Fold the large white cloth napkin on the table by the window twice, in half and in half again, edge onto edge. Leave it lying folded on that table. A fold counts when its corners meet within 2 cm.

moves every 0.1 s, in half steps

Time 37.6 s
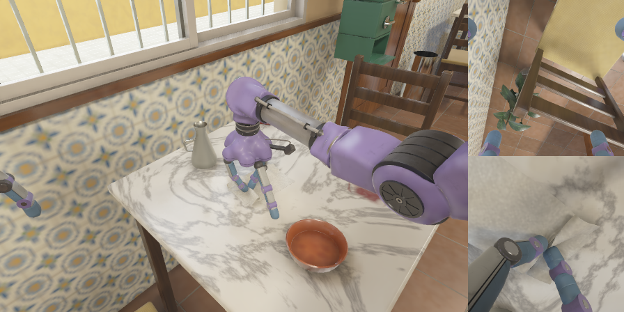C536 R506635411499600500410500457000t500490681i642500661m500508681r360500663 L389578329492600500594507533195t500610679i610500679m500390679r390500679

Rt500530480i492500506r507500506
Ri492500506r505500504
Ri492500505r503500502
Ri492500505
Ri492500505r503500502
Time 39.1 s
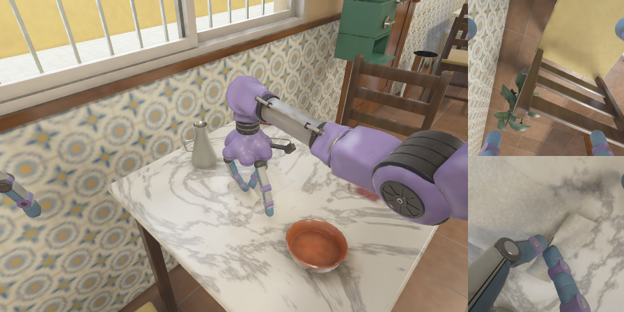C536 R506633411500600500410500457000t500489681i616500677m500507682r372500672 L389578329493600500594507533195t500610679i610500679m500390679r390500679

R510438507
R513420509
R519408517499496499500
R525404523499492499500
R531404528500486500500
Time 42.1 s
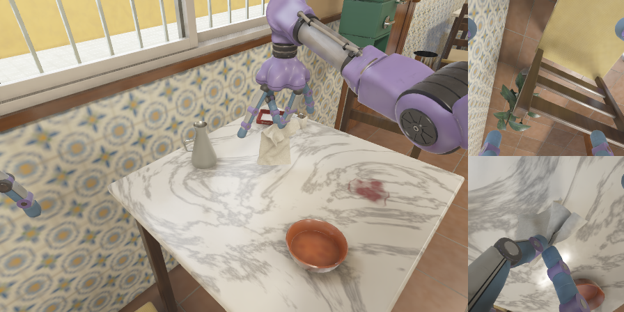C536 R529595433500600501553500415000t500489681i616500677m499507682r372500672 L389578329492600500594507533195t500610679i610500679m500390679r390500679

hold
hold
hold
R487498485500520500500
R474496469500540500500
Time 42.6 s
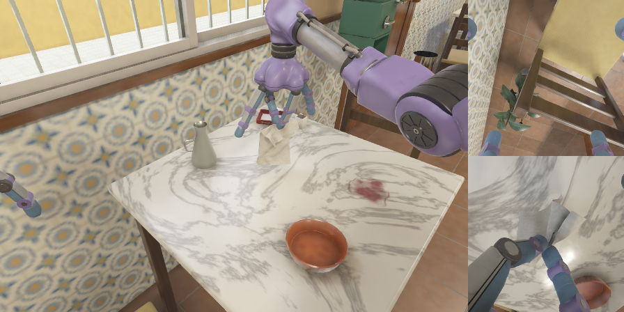C536 R527595431500600501545501411000t500489681i616500677m499507682r372500672 L389578329493600500594507533195t500610679i610500679m500390679r390500679

R465494458500556500500
R461494454499566501500
R458494451497570500500
R458494448497572500500
R456494450500572500500
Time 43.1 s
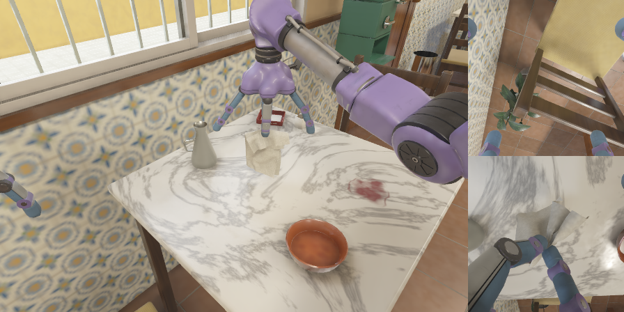C536 R518594419500600501492500400000t500489681i616500677m499507682r372500672 L389578329493600500594507533195t500610679i610500679m500390679r390500679

R458496448500572500500
R455498448497572500500
R456498450497574500500
R456500450497576500500
R456500450499576501500
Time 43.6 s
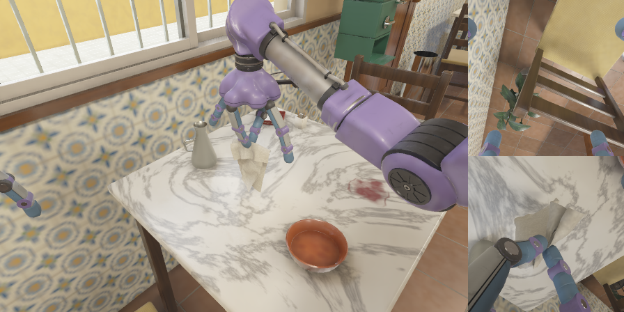C536 R506593406500600501431500427000t500489681i616500677m500507682r372500672 L389578329493600500594507533195t500610679i610500679m500390679r390500679

R459500452500576500500
R461500454499576499500
R459500452497578500500
R458500454499580501500
R459500452499580501500
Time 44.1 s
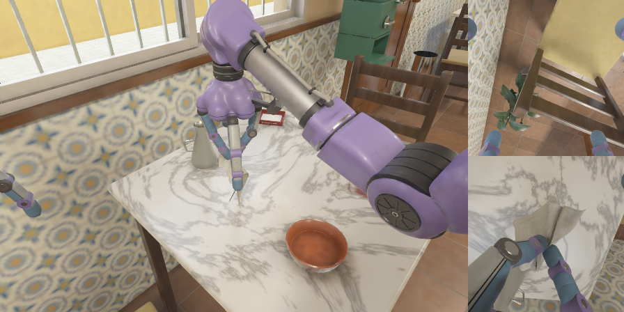C536 R494593392500600501400500497000t500489681i616500677m501507682r372500672 L389578329492600500594507533195t500610679i610500679m500390679r390500679

R456502450500584503500
R455502446503588506500
R450500442505590507500
R449500440503590508500
R447502436500588508500
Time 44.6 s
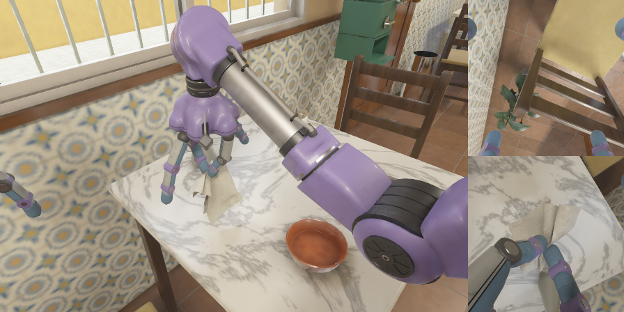C536 R481593377496600505429493570000t500489681i616500677m502507682r372500672 L389578329493600500594507533195t500610679i610500679m500390679r390500679

R446500435496586507500
R441500431495584506500
R435502425493582505500
R426508412492582500500
R420512406491580498500
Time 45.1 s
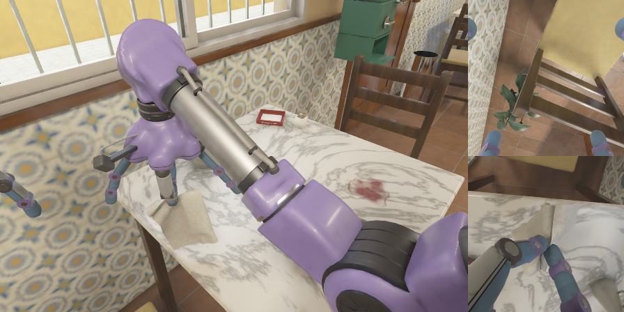C536 R464594357496600503498497600000t500490681i616500677m502507682r372500672 L389578329493600500594507533195t500610679i610500679m500390679r390500679

R429518417491566495500
R447528439494550495500
R468556463497536497500
R483582480497522500500
R494590492496510504500
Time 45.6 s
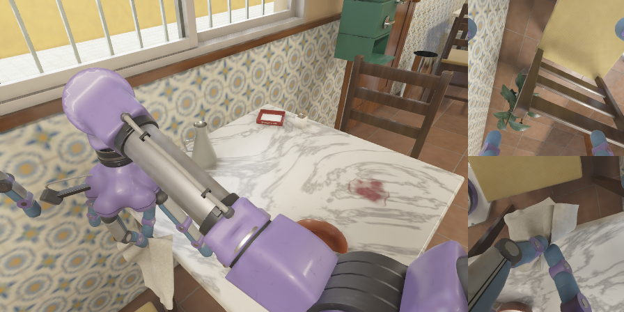C536 R454605345501600500534500594000t500490681i616500677m502507682r372500672 L389578329492600500594507533195t500610679i610500679m500390679r390500679

R499580499495502506500
R501548501497500506500
hold
hold
hold
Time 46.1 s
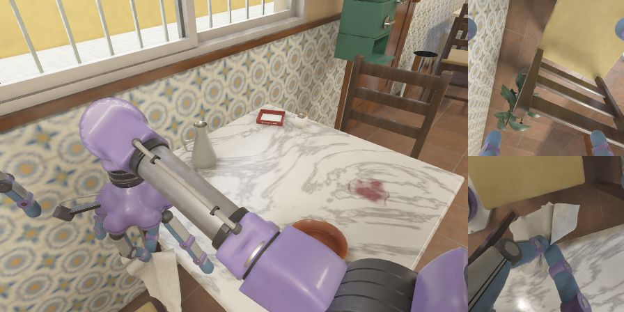C536 R453616344497600498535503594000t500490681i616500677m502507682r372500672 L389578329493600500594507533195t500610679i610500679m500390679r390500679

hold
hold
hold
hold
hold
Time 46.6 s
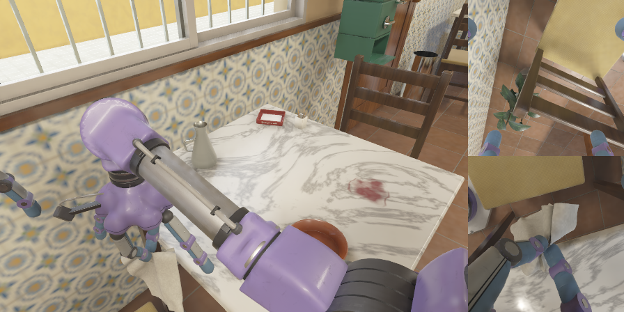C536 R453616344497600498535503594000t500490681i616500677m502507682r372500672 L389578329493600500594507533195t500610679i610500679m500390679r390500679

hold
hold
R511502515503502497500
R523504531505506494500
R535506551504510496500
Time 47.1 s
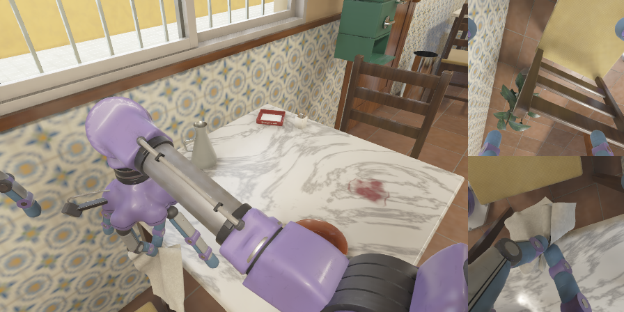C536 R457617349500600500538500593000t500490681i616500677m502507682r372500672 L389578329493600500594507533195t500610679i610500679m500390679r390500679

R544508561501512499500
R549510568500512500500
R547512570500510500500
R547514570500510500500
R546518568500512500500
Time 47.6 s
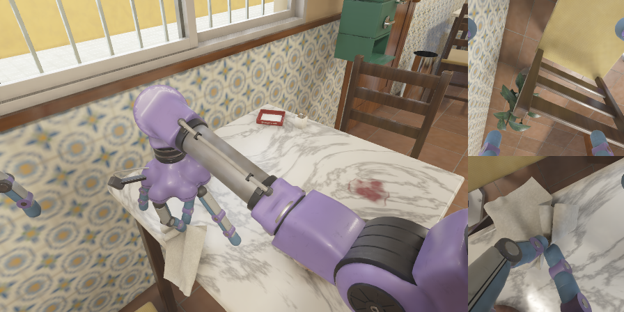C536 R469620367500600500547500588000t500490681i616500677m503507682r372500672 L389578329493600500594507533195t500610679i610500679m500390679r390500679

R546520568501512501500
R543520569501510501500
R545520570500508500500
R543522569500508500500
R544522567
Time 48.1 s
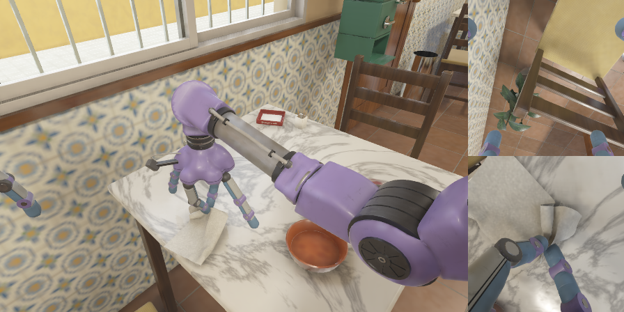C536 R480625383500600499554500584000t500490681i616500677m503507682r372500672 L389578329492600500594507533195t500610679i610500679m500390679r390500679

R544522567501504501500
R546522568501504501500
R544522564501504501500
R537518555
R528516541
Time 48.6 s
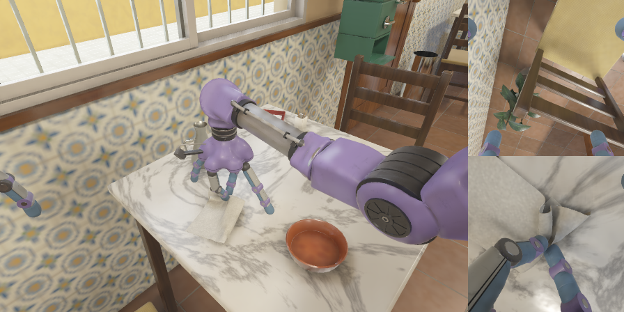C536 R492631401500600499556501583000t500490681i616500677m503507682r372500672 L389578329492600500594507533195t500610679i610500679m500390679r390500679

R514508523
hold
hold
hold
hold
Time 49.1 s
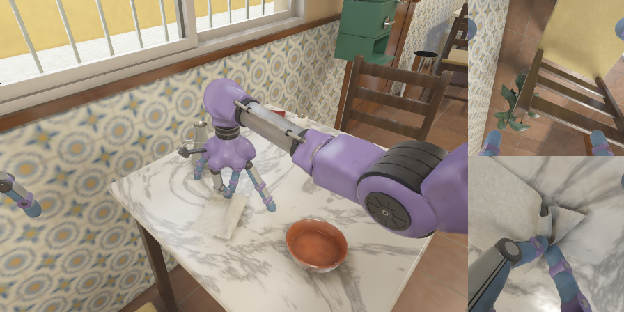C536 R493632403499600500556500583000t500490681i616500677m503507682r372500672 L389578329492600500594507533195t500610679i610500679m500390679r390500679

R501490501
R501480501
R503468503500498500500
R504462504
R504458504499498499500
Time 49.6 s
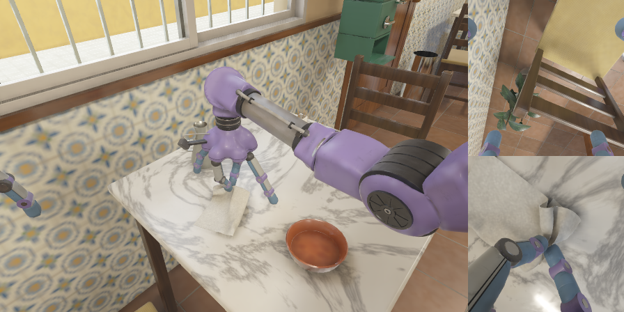C536 R494625404499600500555500583000t500490681i616500677m503507682r372500672 L389578329493600500594507533195t500610679i610500679m500390679r390500679

R503458503499496499500
R500464503
R500474503500498500500
R501486501
hold
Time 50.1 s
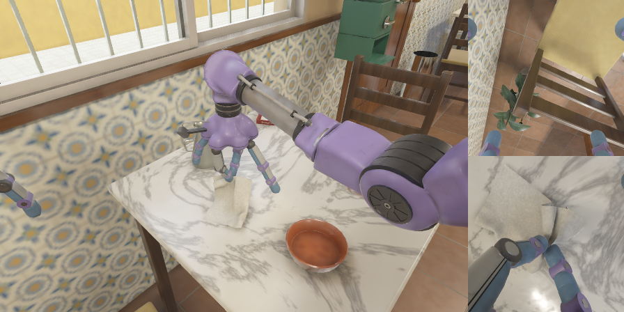C536 R495618404500600500554500584000t500490681i616500677m503507682r372500672 L389578329493600500594507533195t500610679i610500679m500390679r390500679

hold
hold
hold
hold
hold
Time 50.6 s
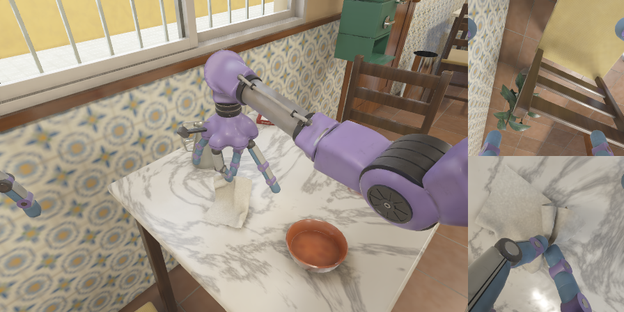C536 R495618404500600500554500584000t500490681i616500677m503507682r372500672 L389578329492600500594507533195t500610679i610500679m500390679r390500679

R495508493
R491516486
R486524479500498500500
R485530475500496500500
R484534472500496500500
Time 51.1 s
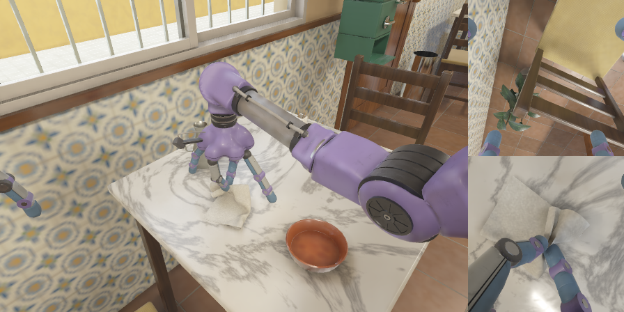C536 R492623399500600500552500585000t500490681i616500677m503507682r372500672 L389578329492600500594507533195t500610679i610500679m500390679r390500679

R483534471500496500500
R483534471
R484534472500496500500
R488528478
R489520482
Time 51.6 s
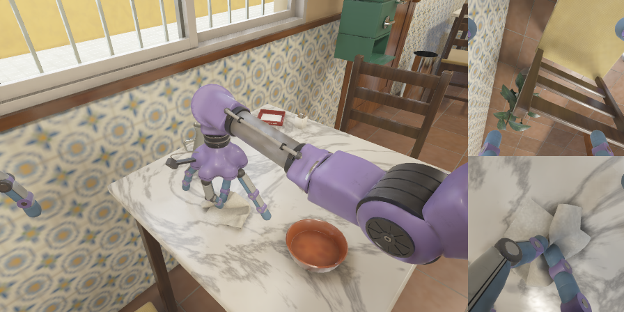C536 R487632393500600500550500587000t500490681i616500677m503507682r372500672 L389578329492600500594507533195t500610679i610500679m500390679r390500679

R495510490
hold
hold
R500502500500498500500
hold
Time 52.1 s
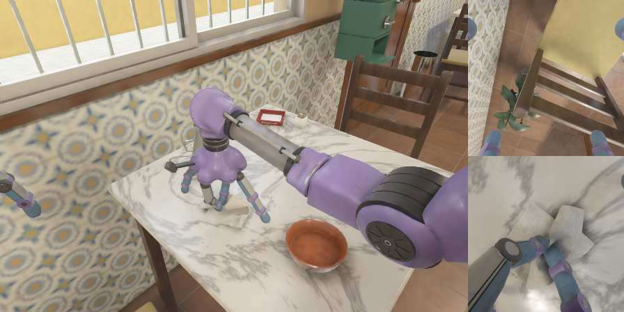C536 R487633392500600500549500587000t500490681i616500677m503507682r372500672 L389578329492600500594507533195t500610679i610500679m500390679r390500679

R500500500500500500500t500528481i501500500m497461472
Rt500514489i510500495m497479485r494500496
Rt500490498i520500488m497507496r487500490
Rt500481499i522500486m497524499r489500491
Rt500480500i516500489m497528500
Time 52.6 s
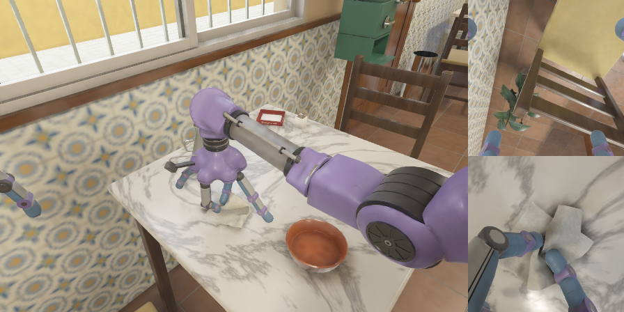C536 R487632392500600500549500587022t500477679i636500665m500518679r365500667 L389578329493600500594507533195t500610679i610500679m500390679r390500679

Rt500485500i511500492m500522501r493500494
Rt500494500i507500494m500509500r494500495
Ri505500496
hold
Rt500501500r494500495
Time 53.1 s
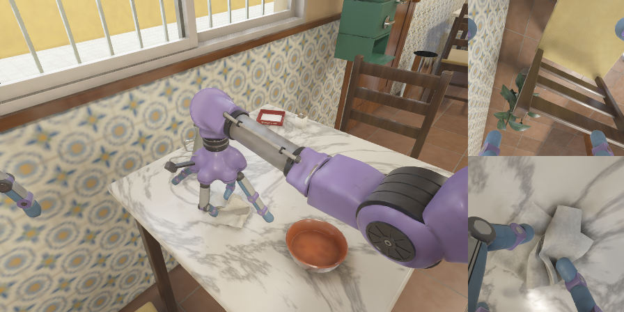C536 R487632392500600500549500587046t500467679i646500657m500533679r364500666 L389578329492600500594507533195t500610679i610500679m500390679r390500679

hold
Rr495500496
Rr495500496
R500492500r495500496
R500470500r495500495
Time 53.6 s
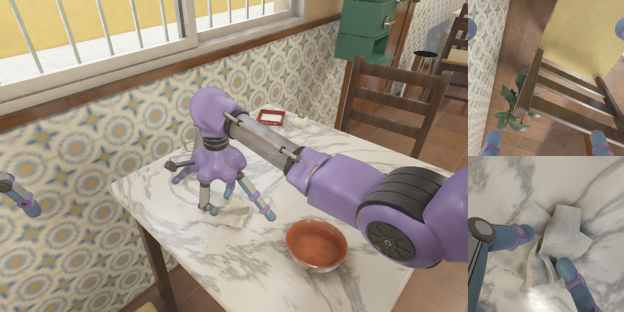C536 R487631392500600500549500587045t500468679i646500657m500533679r358500661 L389578329493600500594507533195t500610679i610500679m500390679r390500679

R497448497
R485434487500498500500m500499500r496500496
R470436470500496500500r497500497
R448450447500492500500r497500497
R431466430499490499500
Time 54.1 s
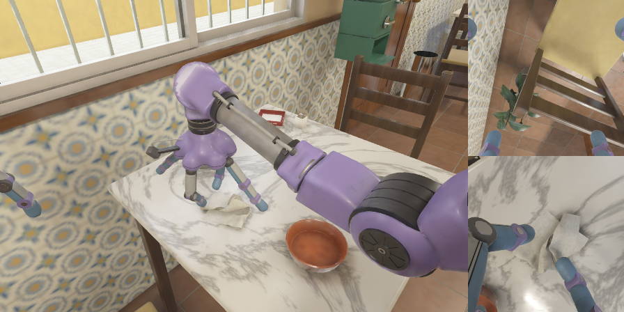C536 R479616384499600501546500589044t500468679i646500657m500532679r360500663 L389578329493600500594507533195t500610679i610500679m500390679r390500679

R425478424499488499500r497500497
R430486431499488499500r494500495
R443492443500492500500
R457496458500494500500r495500496
R479500478r497500497
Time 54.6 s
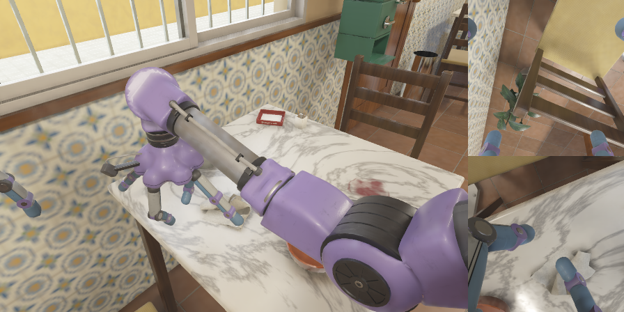C536 R464614369500600500538500592044t500468679i646500657m500532679r355500659 L389578329492600500594507533195t500610679i610500679m500390679r390500679

R493500493
hold
R500500500
R505502507500498500500t500493500m500508500
R517510523500490500500
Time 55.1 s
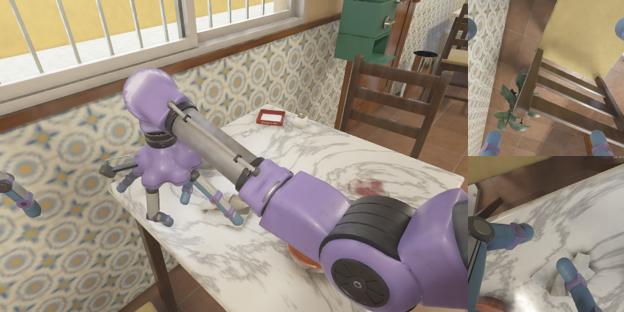C536 R464614369500600500538500593047t500466679i646500657m500533679r354500657 L389578329493600500594507533195t500610679i610500679m500390679r390500679

R531520544500482500500m500506500
R544530567500474500500
R552536579500468500500
R555540582500466500500
R551540575500470500500
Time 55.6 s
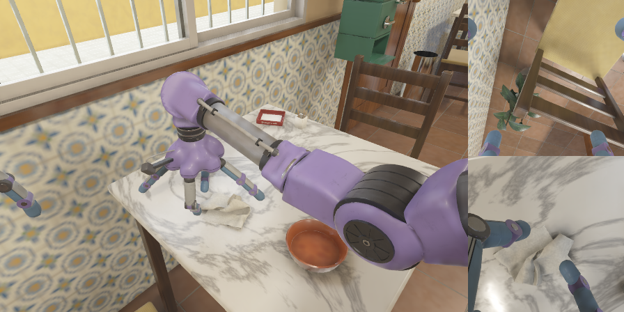C536 R477623388501600500512500599058t500461679i646500657m500539679r354500657 L389578329492600500594507533195t500610679i610500679m500390679r390500679

R540536560501476501500
R528526544501482501500
R515512522
R505504507
hold
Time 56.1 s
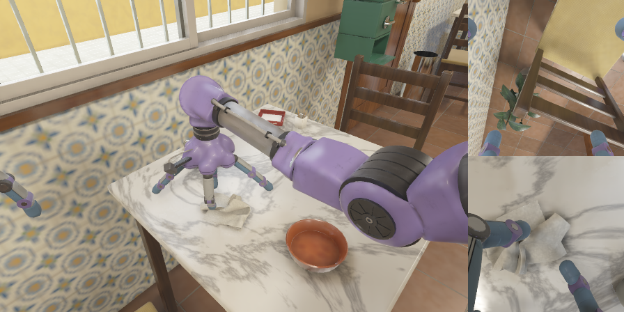C536 R482627396500600500501500600059t500461679i646500657m500539679r354500657 L389578329492600500594507533195t500610679i610500679m500390679r390500679

R499500499
hold
hold
R499508499
R499518499
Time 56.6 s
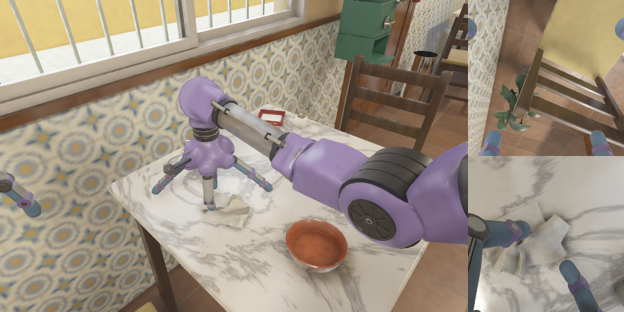C536 R482629395500600500501500600059t500461679i646500657m500539679r354500657 L389578329492600500594507533195t500610679i610500679m500390679r390500679

R500524500
R500526500
R500524500
R500518500
R500512500
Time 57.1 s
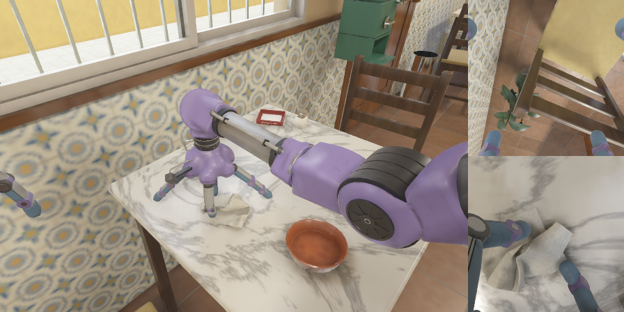C536 R482634395500600500501500600059t500461679i646500657m500539679r354500657 L389578329492600500594507533195t500610679i610500679m500390679r390500679

R500510500
R500508500
hold
Rt500499500
hold
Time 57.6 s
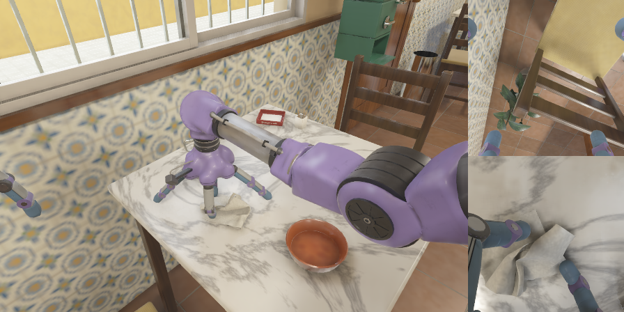C536 R482635395500600500501500600058t500461679i646500657m500539679r354500657 L389578329492600500594507533195t500610679i610500679m500390679r390500679

Rt500497500m500502500
R501504501t500484500m500516500
Rt500475499m500524499
R502502504500502500500t500476499m500525499
R502502504t500484499m500518499
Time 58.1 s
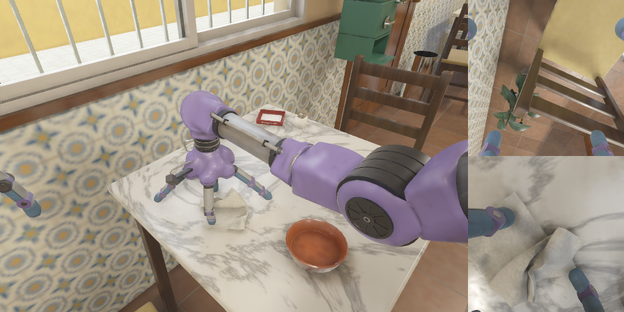C536 R482635396500600500502500600106t500436678i646500657m500562678r354500657 L389578329492600500594507533195t500610679i610500679m500390679r390500679

R502502504500502500500t500490500
R502500504500502500500t500508500i497500503m500487499r503500503
R502500504500502500500t500522498i493500506m500469495r507500506
R502500504500502500500t500531494i493500506m500459489r507500506
R502500504500502500500t500500501i497500502m500505502r503500502
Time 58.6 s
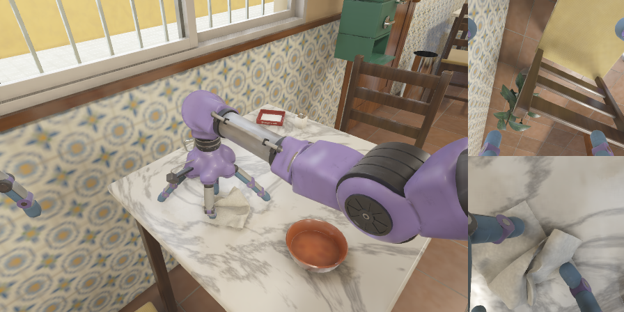C536 R482636397500600500504500600057t500457674i640500663m500534671r360500663 L389578329492600500594507533195t500610679i610500679m500390679r390500679

R502500504500502500500i505500495r495500495
R502500504500502500500
R502500504500502500500r495500496
R503502503500502500500t500498501m500505501
R503502503500502500500
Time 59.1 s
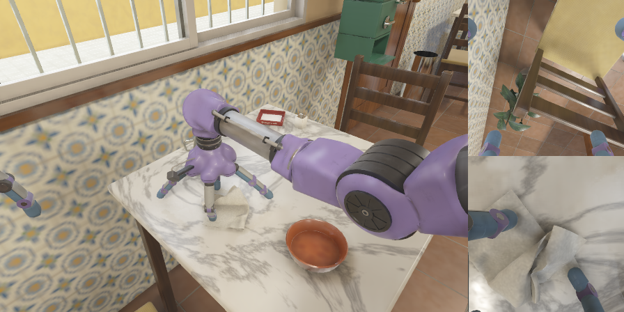C536 R483635398500600500506500600095t500442679i645500658m500557678r354500657 L389578329492600500594507533195t500610679i610500679m500390679r390500679

Ri501500500m500504501
hold
hold
R501502501500502500500t500491500m500511500
R504502501t500476500m500526500
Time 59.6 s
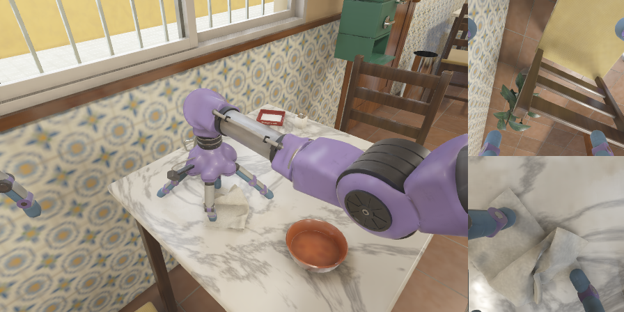C536 R483635398500600500506500600101t500440679i646500657m500561679r354500658 L389578329493600500594507533195t500610679i610500679m500390679r390500679

R504504501500504500500t500461498m500541498
R504504501t500454495m500550494
R506502503t500477498m500541492
R506500503500502500500t500494500m500514497
R504500501500504500500t500506502m500490503
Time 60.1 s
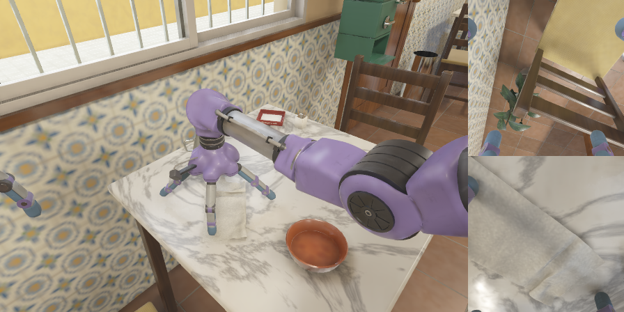C536 R484636399500600500509500600195t500394677i646500657m500616674r354500658 L389578329493600500594507533195t500610679i610500679m500390679r390500679

R504500501500504500500t500506502m500483505
R506498503500504500500t500505501
R506500503t500504501m500494502
R503500503500502500500
R504500501500502500500
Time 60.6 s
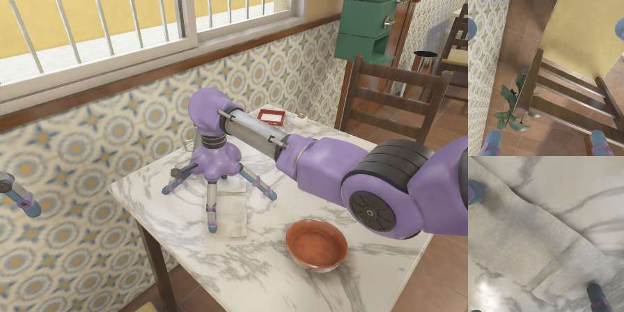C536 R485635399500600500512500599182t500400679i646500657m500601679r354500658 L389578329493600500594507533195t500610679i610500679m500390679r390500679

R506500503500504500500t500502500
R506502503t500501500
R504500504500504500500t500499500
R504500501t500499500
R506500503500502500500t500499500
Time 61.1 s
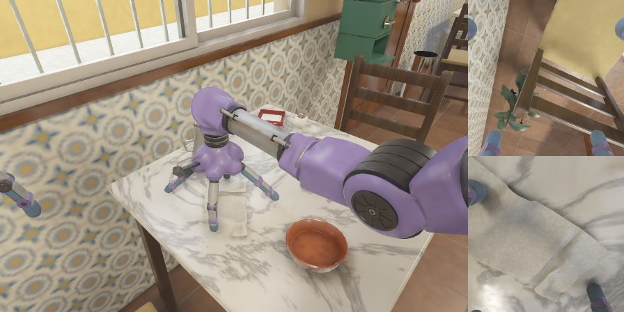C536 R487636400500600500515500599181t500400679i646500657m500601679r354500658 L389578329493600500594507533195t500610679i610500679m500390679r390500679

R504502501500502500500
R504500501500504500500
R504500501
R506500503500502500500
R504500501500504500500
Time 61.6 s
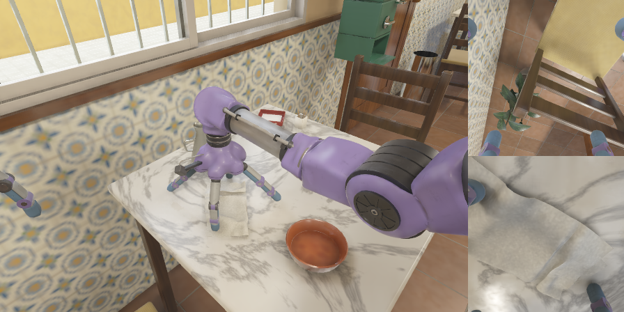C536 R488636400500600500517500598182t500400679i646500657m500601679r354500658 L389578329493600500594507533195t500610679i610500679m500390679r390500679

R504500501
R504500501500502500500
R506502503500502500500
R506500503500504500500
R506500503
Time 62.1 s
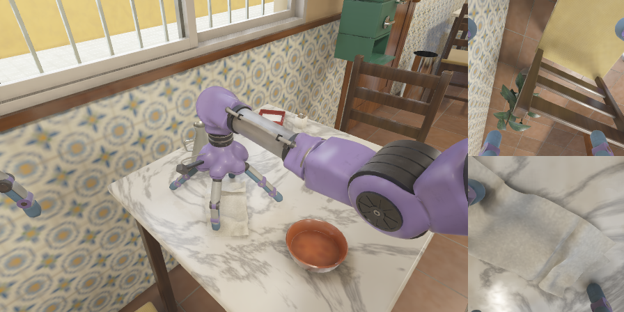C536 R489635401500600500520500598182t500399679i646500657m500601679r354500658 L389578329493600500594507533195t500610679i610500679m500390679r390500679

R504500504500504500500
R506502503
R504500501500502500500
R504500501501502499500
R503500503500504500500
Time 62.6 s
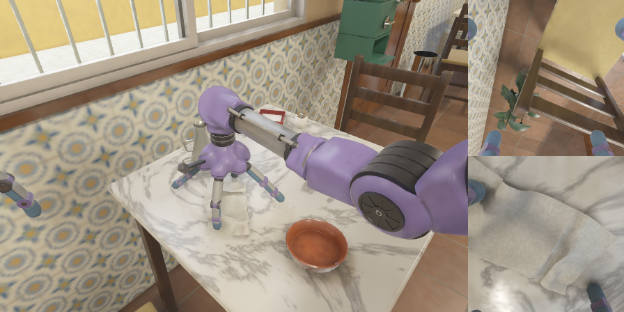C536 R491636401500600500523500597182t500399679i646500657m500601679r354500658 L389578329493600500594507533195t500610679i610500679m500390679r390500679

R503500503
hold
hold
hold
R499474499
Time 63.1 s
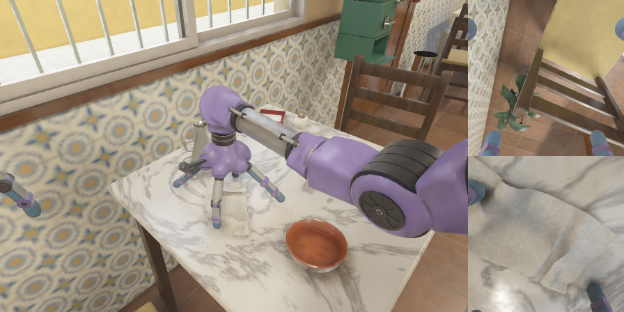C536 R491635402500600499524501597182t500399679i646500657m500601679r354500658 L389578329492600500594507533195t500610679i610500679m500390679r390500679

R501450496501498499500t500506500m500494500
R516450482501484499500t500512500m500488500
R531470466500472500500t500511500m500489500
R535492459499468501500t500507500m500489500
R531504463497472500500t500504500m500495500
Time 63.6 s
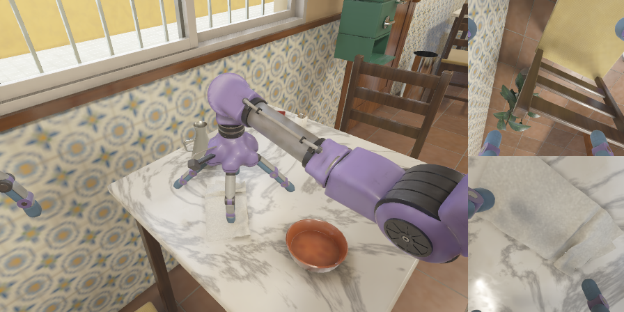C536 R496626396499600501508499600157t500412679i646500657m500588679r354500658 L389578329493600500594507533195t500610679i610500679m500390679r390500679

R520508478499482499500t500504500m500495500
Rt500497500m500496500
Rt500506501i497500502m500483500r504500504
Rt500503500i499500500m500499500r500500499
R499502499t500507500m500494500r501500501
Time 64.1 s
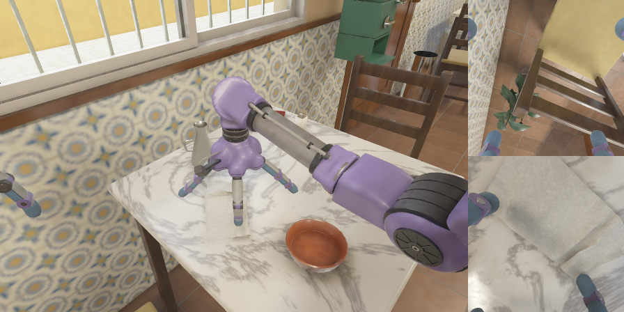C536 R498627393500600500500500600139t500417680i641500662m500575679r356500660 L389578329493600500594507534195t500610679i610500679m500390679r390500679

R500512500t500500499i503500497m500507500r498500498
R500522500i503500498
R500530500
R500530500i505500496
R500522500i504500496
